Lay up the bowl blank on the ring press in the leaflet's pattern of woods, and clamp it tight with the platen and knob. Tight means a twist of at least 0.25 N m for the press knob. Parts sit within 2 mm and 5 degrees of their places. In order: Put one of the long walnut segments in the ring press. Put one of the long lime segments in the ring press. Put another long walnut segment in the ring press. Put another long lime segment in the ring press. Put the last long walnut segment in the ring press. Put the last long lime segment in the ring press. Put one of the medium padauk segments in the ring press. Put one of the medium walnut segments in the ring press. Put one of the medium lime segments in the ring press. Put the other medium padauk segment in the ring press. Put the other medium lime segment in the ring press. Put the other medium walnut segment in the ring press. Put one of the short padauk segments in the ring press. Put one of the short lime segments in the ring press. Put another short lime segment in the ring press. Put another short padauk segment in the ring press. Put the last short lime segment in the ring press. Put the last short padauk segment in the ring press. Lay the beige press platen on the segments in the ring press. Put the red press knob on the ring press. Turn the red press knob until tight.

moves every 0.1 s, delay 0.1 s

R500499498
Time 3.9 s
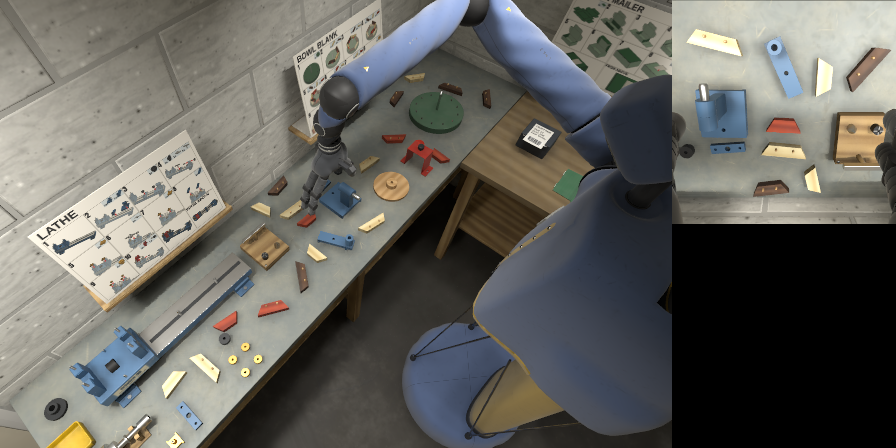C558 R497740432500600500430500429152t500408677i515590678m485590678e584636494

R502498501
R505497505501500501500e507491502
R509494511503500503500e515476501
R514491516504500504500e523464500
R520488523505499505500e532454499
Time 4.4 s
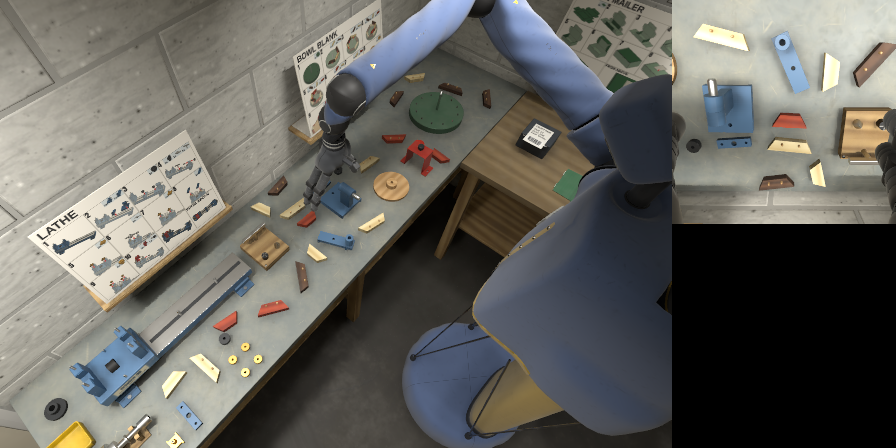C558 R500739436497600503430500429152t500408677i515590678m485590678e588631495

R524486530506499506500e537459504
R528485536507499507500e541473514
R530485538508499508500e543484520
R530484539508500508500e545487521
R530484540508500507500e546488520
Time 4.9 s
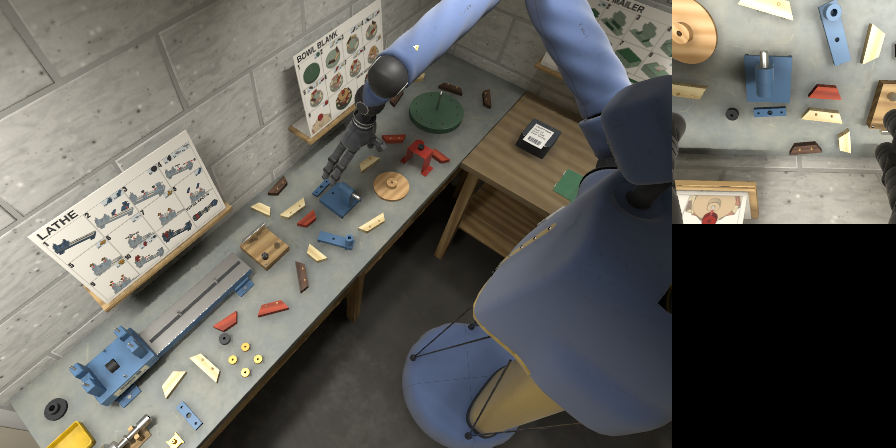C558 R514732456484597515431500428152t500408677i515590678m485590678e609612500

R531484538508499507500e546491519
R530484538509499507500e547493519
R530485538509499507500e547496517
R530485538509500508500e550498517
R530484538509500508500e551500517
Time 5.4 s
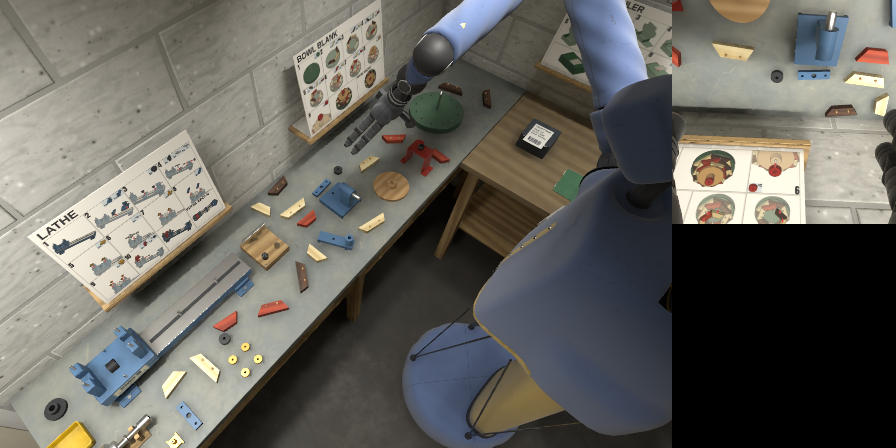C558 R531724478469591529432501426152t500408677i515590678m485590678e635606510

R530484539509500507500e552503516
R528485537509499507500e551506515
R527486535508499507500e551509515
R523487530507500506500e544510513
R519489525506500505500e537511510
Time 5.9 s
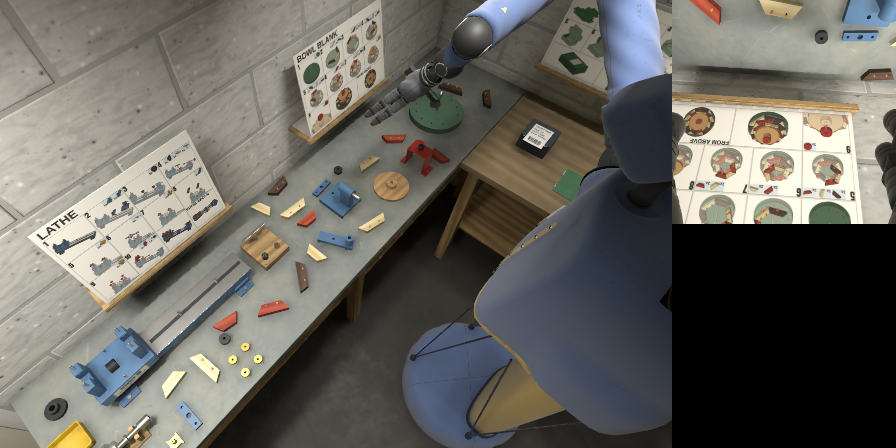C558 R546716500457580541433502426152t500408677i515590678m485590678e664607518

R513492517505500503500e528511507
R509494511503500502500e519509505
R505496505502501501500e512506504
Re505504502
hold
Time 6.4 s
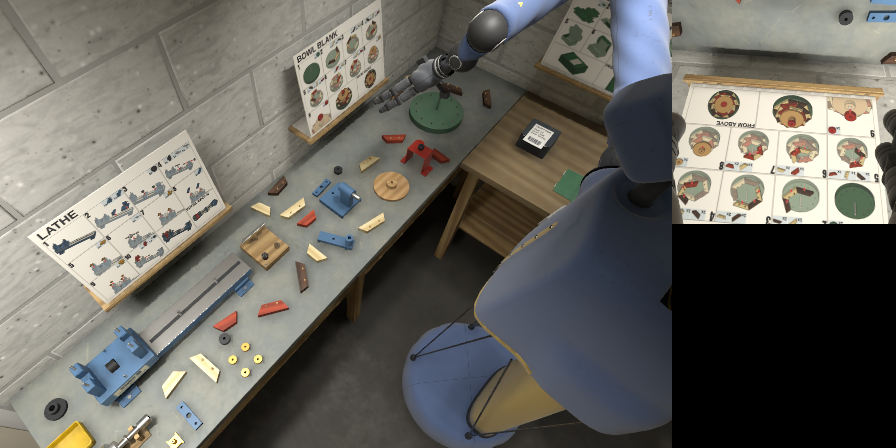C558 R551713508453575546433503426152t500408677i515590678m485590678e677611521

hold
hold
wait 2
R500497497
R500497496
hold
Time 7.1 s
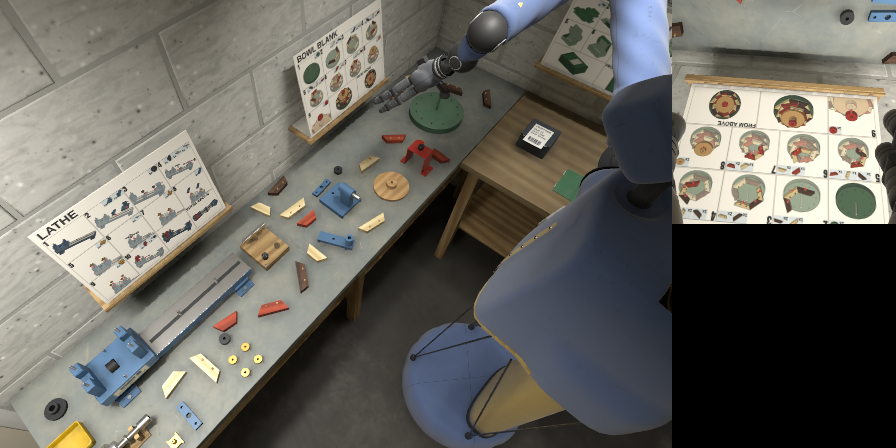C558 R552713508453575546432503426152t500408677i515590678m485590678e677610521

hold
hold
R503501502499499499500
R507504506
R513507512498500498500
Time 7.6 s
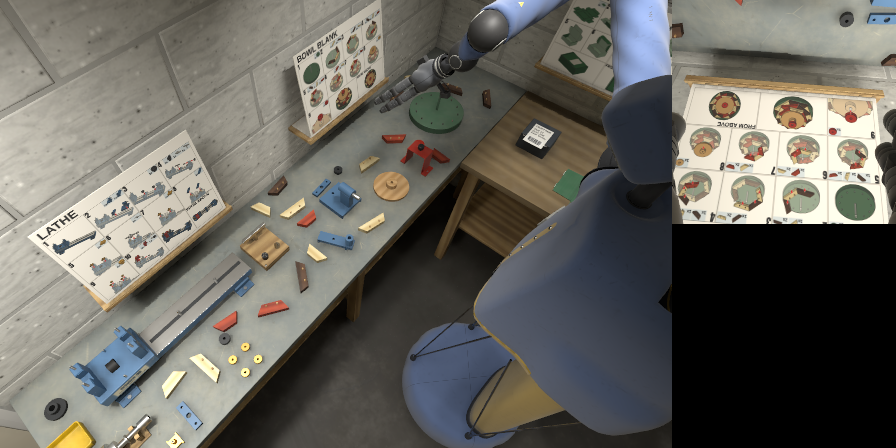C558 R552713509454576545433503426152t500408677i515590678m485590678e678611521

R518509516497500496500e527516509
R525512523495499494500e535520510
R530515528494499493500e541526511
R533517531494499493500e542529510
R535518532494499493500e540529507
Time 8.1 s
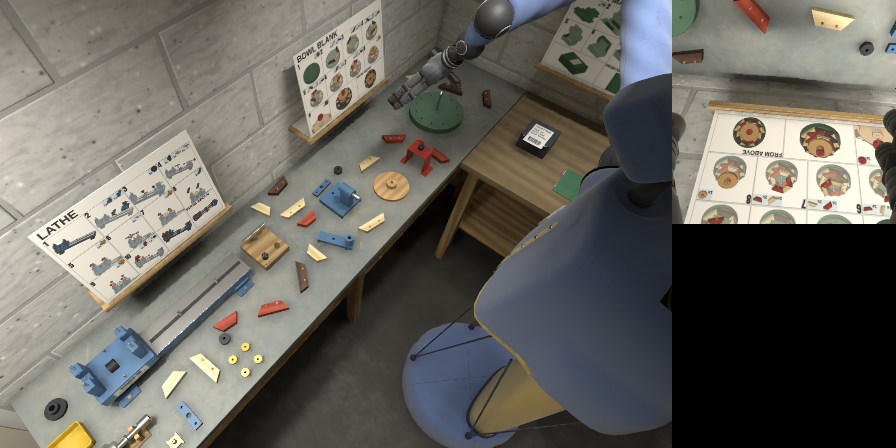C558 R565721521460584538434503425152t500408677i515590678m485590678e693620526

R535518533494499492500e537528505
R535519534493500492500e532526504
R534520534493500492500e529524503
R534519533494499492500e525521502
R535520534494499492500e521520502
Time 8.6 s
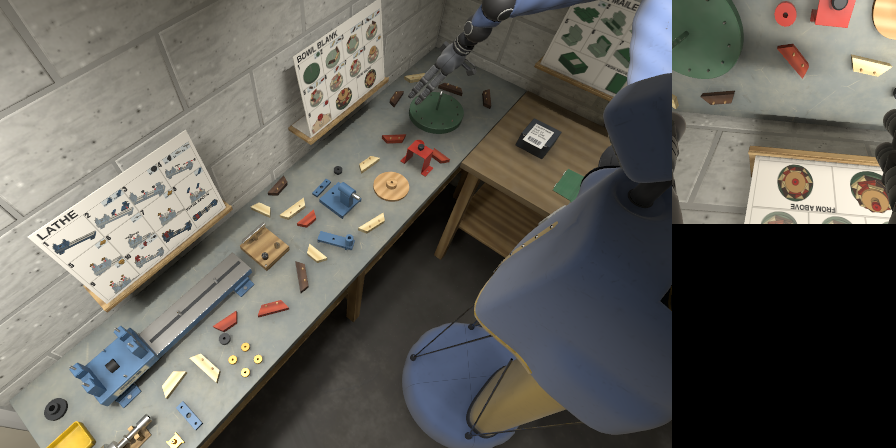C558 R585732540472593526436503423152t500408677i515590678m485590678e712634528

R534518534494499492500e517517501
R535518533494499492500e513515501
R535518533494500492500e510513502
R535518534494500492500e505511502
R534520533494499492500e501510503
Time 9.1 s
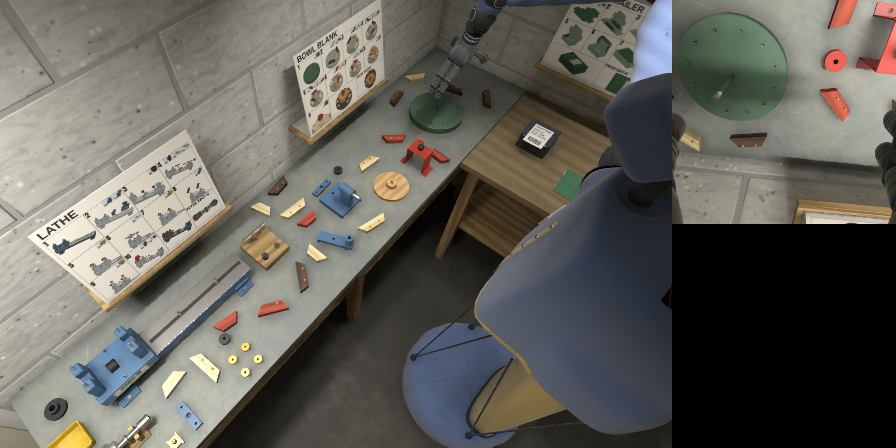C558 R607745562487598512439501421152t500408677i515590678m485590678e722643529

R532518531494499493500e497508504
R529516529495499493500e493505504
R525513524496500494500e492504504
R520510519497500495500e492503504
R514505512498500496500
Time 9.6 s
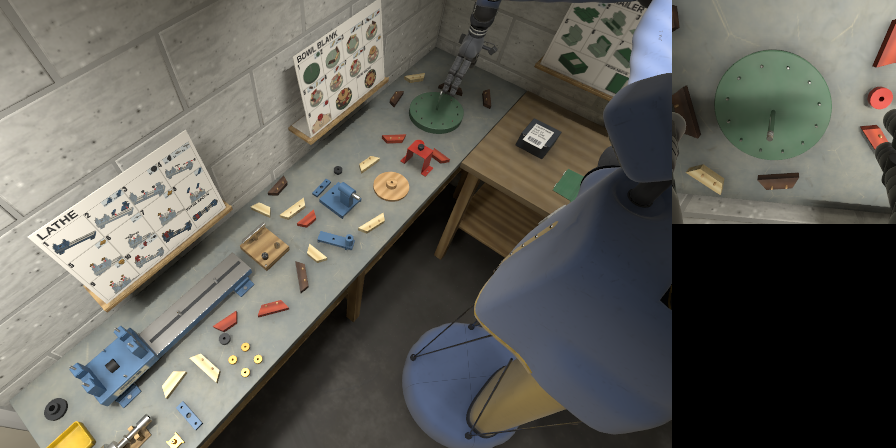C558 R622754577497600501440499420152t500408677i515590678m485590678e720646530

R510503507
R504500503
hold
hold
hold
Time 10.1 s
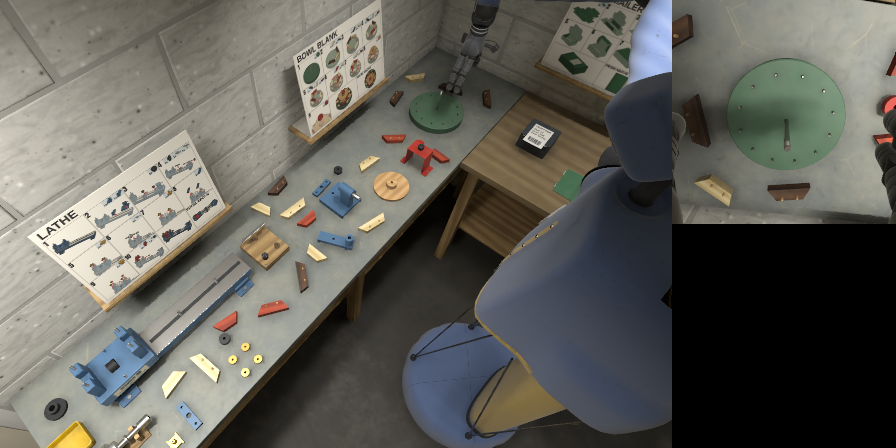C558 R624755579499600500440500420152t500408677i515590678m485590678e719646531

R501498503500499500500t500502501i500498501m500498501
R502498508t500508503i500494502m500494502
R502499515500499500500t500504500i500496500m500496500
R502500522500498500500t500506499i500493499m500493499
R503502529500497499500t500507498i500492499m500492499
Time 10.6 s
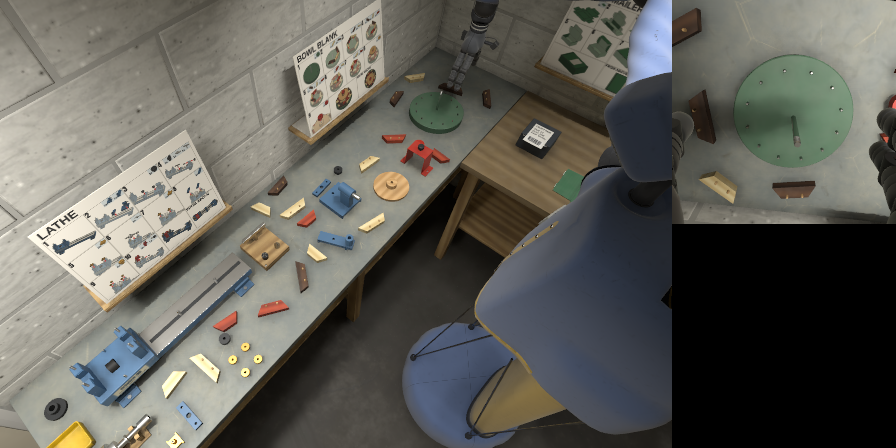C558 R625756586499600500442499419146t500415678i515584679m485584679e717646532

R504504536501497499500t500509499i500490499m500490499e478500506
R505508541501497500500t500508499i500490499m500490499e476502506
R506511543501497500500t500507500i500489500m500489500e474506508
R507515543501497500500t500506500i500488500m500488500e472510509
R506520541502497500500t500506500i500488500m500488500e470514510
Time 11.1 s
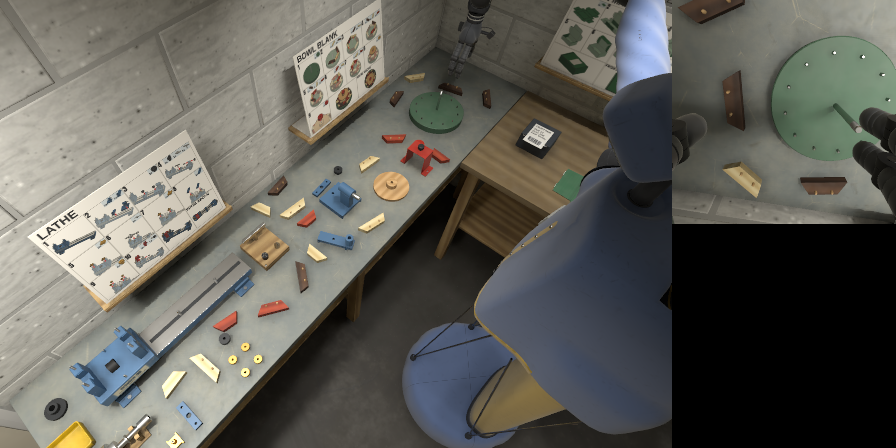C558 R628762609500600499447499415116t500428677i515567678m485567678e703647535

R507528537502497500500t500507500i500489500m500489500e472520510
R507533531502497500500t500508500i500488500m500488500
R505535521502498500500t500509500i500488500m500488500e482531510
R504534513t500509500i500488500m500488500e490538509
R504529508501499501500t500509500i500489500m500489500e494536507
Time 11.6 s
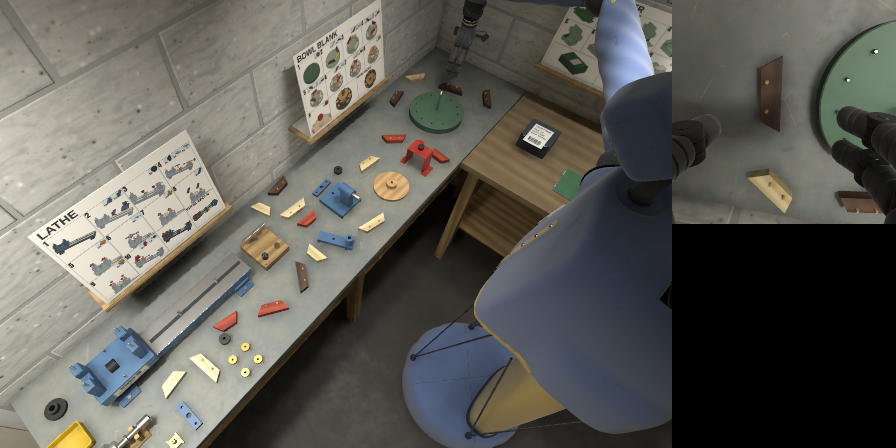C558 R630778624500600499451499413089t500438677i515550678m485550678e693656539

R503523505t500509500i500495500m500495500e495530505
R501515502t500509500i500496500m500496500e494521504
R500510500t500511500
R499504498501500500500t500503500i500496500m500496500
Rt500512498i500488498m500488498
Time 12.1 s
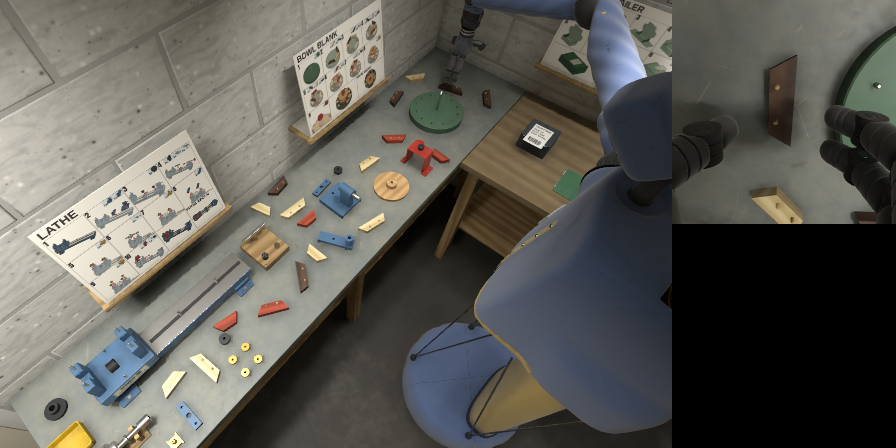C558 R631789627500600500452500412065t500453677i515541678m485541678e692668541

Rt500501500i500499500m500499500
Rt500512498i500495499m500495499
Rt500500501i500506501m500506501
hold
R500500499t500497501i500503501m500503501
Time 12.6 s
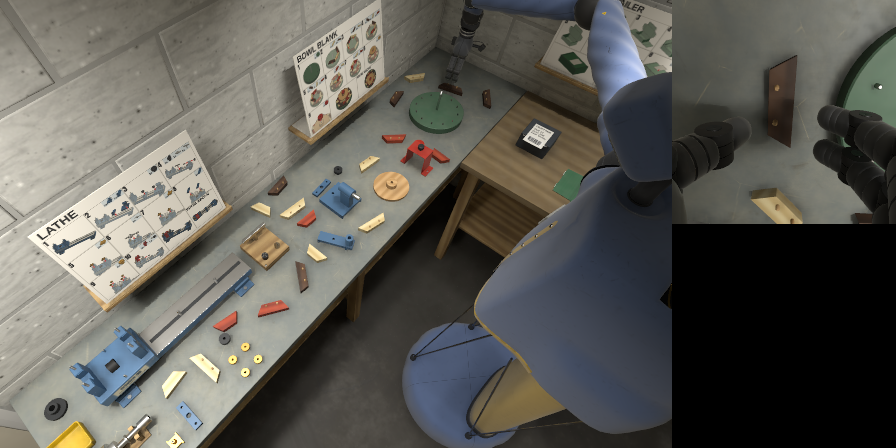C558 R631789627500600500452500413056t500460677i515539678m485539678e693668541

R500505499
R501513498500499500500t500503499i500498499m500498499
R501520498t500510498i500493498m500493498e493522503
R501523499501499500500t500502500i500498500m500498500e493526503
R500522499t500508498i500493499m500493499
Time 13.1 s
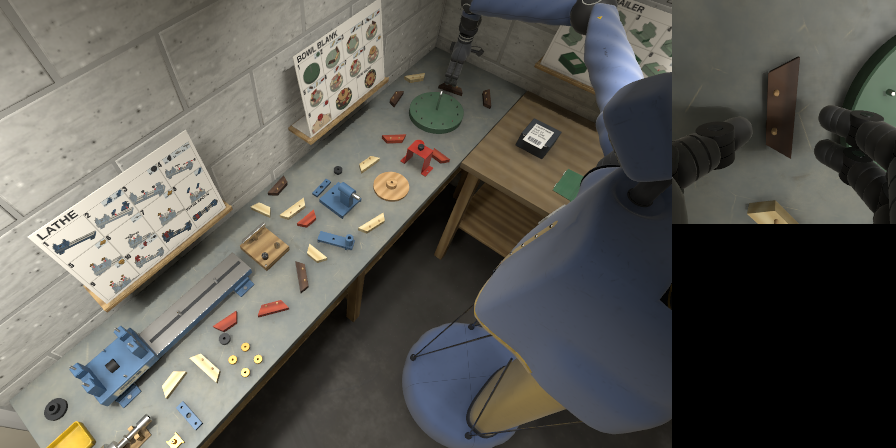C558 R632798627500600500453500412047t500465676i515535677m485535677e692675542

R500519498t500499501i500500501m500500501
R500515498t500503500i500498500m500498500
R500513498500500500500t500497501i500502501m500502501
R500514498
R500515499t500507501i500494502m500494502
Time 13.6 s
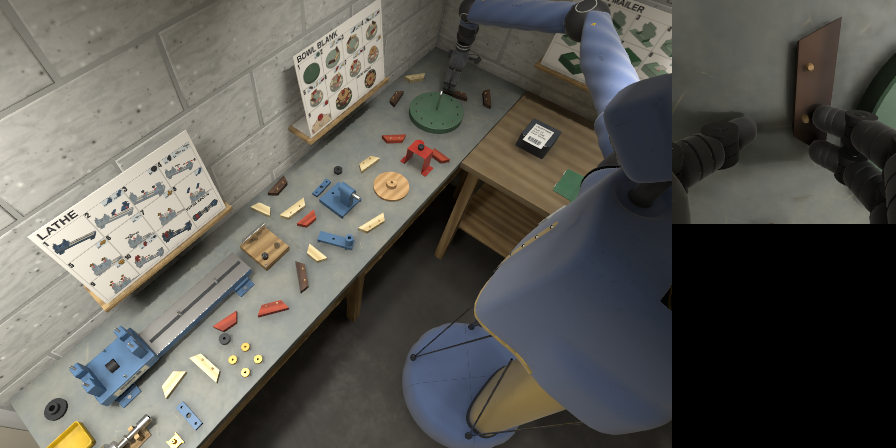C558 R631804627499600499453499412043t500465676i515531676m485531676e690679542

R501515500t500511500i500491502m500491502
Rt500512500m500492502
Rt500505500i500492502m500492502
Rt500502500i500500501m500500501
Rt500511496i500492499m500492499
